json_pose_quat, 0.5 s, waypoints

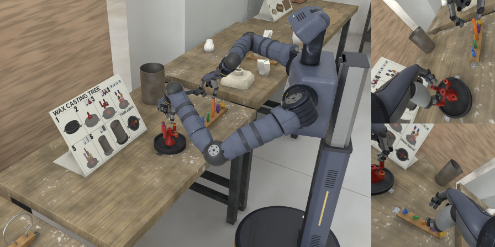R 465 -149 968, 0 0 -100, 95 -32 0, 31, tips 15 24 124, 23 70 126, 6 69 125, -10 40 66, -22 39 60. L 593 61 948, 5 0 -100, -48 88 -3, 30, tips 15 -24 124, 24 -69 126, 6 -70 125, -10 -41 66, -21 -39 60. Base. Camera 160 1525 1887, 20 -82 -54, -97 -24 0
{"right": {"position": [0.465, -0.149, 0.968], "rotation": [0.003, -0.812, -0.584, 0.000], "gripper": 0.031, "thumb": [0.015, 0.024, 0.124], "index": [0.023, 0.070, 0.126], "middle": [0.006, 0.069, 0.125], "ring": [-0.010, 0.040, 0.066], "little": [-0.022, 0.039, 0.060]}, "left": {"position": [0.593, 0.061, 0.948], "rotation": [0.022, -0.249, 0.968, -0.008], "gripper": 0.030, "thumb": [0.015, -0.024, 0.124], "index": [0.024, -0.069, 0.126], "middle": [0.006, -0.070, 0.125], "ring": [-0.010, -0.041, 0.066], "little": [-0.021, -0.039, 0.060]}, "base": [0.000, 0.000, 0.000]}

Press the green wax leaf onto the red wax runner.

{"right": {"index": [0.023, 0.069, 0.126], "middle": [0.006, 0.070, 0.126], "little": [-0.021, 0.039, 0.060]}, "left": {"position": [0.574, 0.089, 0.962], "rotation": [0.022, -0.257, 0.966, -0.008]}}
